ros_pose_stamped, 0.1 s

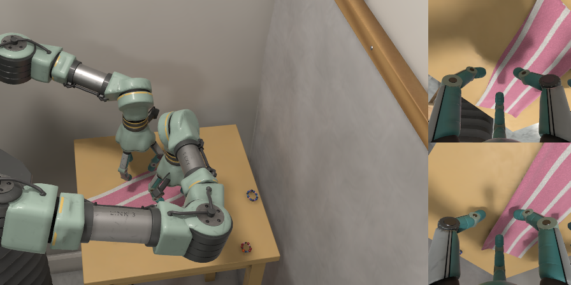R 474 -297 54, 0 0 -100, 40 92 0, 57, tips 0 -37 147, 32 18 147, -32 18 147. L 500 -153 54, -1 0 -100, 59 -81 -1, 56, tips 0 36 147, 31 -18 147, -31 -18 146. Camera -313 -823 1204, 62 34 -71, 54 -84 7
right_pose: {position: {x: 0.4736, y: -0.2973, z: 0.0541}, orientation: {x: 0.203, y: 0.979, z: -0.001, w: 0.001}}
right_gripper: {position: 0.0571}
right_thumb: {thumb_x: 0.0000, thumb_y: -0.0366, thumb_z: 0.1467}
right_index: {index_x: 0.0318, index_y: 0.0181, index_z: 0.1471}
right_middle: {middle_x: -0.0319, middle_y: 0.0179, middle_z: 0.1470}
left_pose: {position: {x: 0.5001, y: -0.1535, z: 0.0543}, orientation: {x: -0.950, y: -0.312, z: 0.002, w: 0.002}}
left_gripper: {position: 0.0562}
left_thumb: {thumb_x: 0.0000, thumb_y: 0.0360, thumb_z: 0.1467}
left_index: {index_x: 0.0313, index_y: -0.0181, index_z: 0.1470}
left_middle: {middle_x: -0.0313, middle_y: -0.0181, middle_z: 0.1463}

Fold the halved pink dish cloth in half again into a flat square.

right_pose: {position: {x: 0.4621, y: -0.2914, z: 0.0390}, orientation: {x: 0.186, y: 0.983, z: 0.000, w: 0.002}}
right_gripper: {position: 0.0570}
right_thumb: {thumb_x: 0.0000, thumb_y: -0.0366, thumb_z: 0.1468}
right_index: {index_x: 0.0318, index_y: 0.0179, index_z: 0.1472}
right_middle: {middle_x: -0.0316, middle_y: 0.0176, middle_z: 0.1470}
left_pose: {position: {x: 0.5152, y: -0.1523, z: 0.0393}, orientation: {x: -0.944, y: -0.330, z: -0.001, w: 0.002}}
left_index: {index_x: 0.0312, index_y: -0.0181, index_z: 0.1471}
left_middle: {middle_x: -0.0314, middle_y: -0.0182, middle_z: 0.1462}
